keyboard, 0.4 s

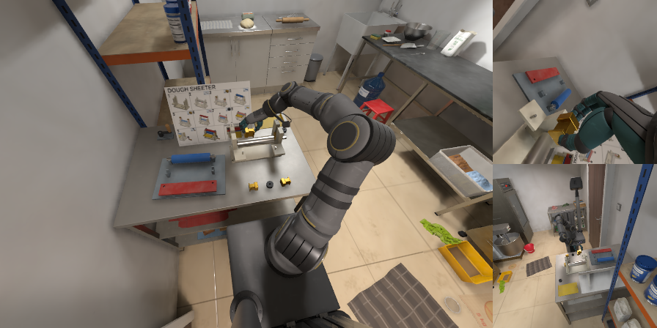R 15 486 513, -19 96 18, -97 -16 -18, 34, tips 13 16 104, 17 63 105, 4 63 106. Base. Head -11 55. Camera 704, 0 82 57, 100 0 0

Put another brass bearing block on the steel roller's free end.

> a57 f1 w29 j2 x15
